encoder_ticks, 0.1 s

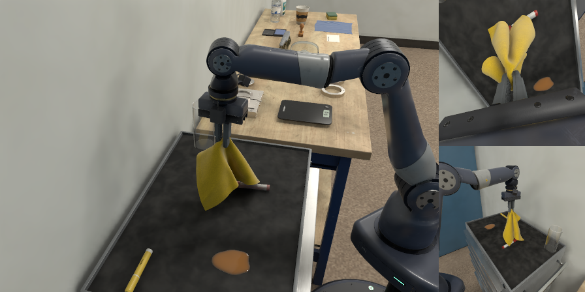R joints 36 34 50 0 96 -74, 478 -302 207, 1 0 -100, -62 79 -1, 8. Torso joints 506. Camera 898 396 756, -42 -71 -57, -86 51 0
2455,2429,2614,2048,3144,1207,8,506

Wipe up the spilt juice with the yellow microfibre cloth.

2411,2422,2562,2053,3203,1298,5,506
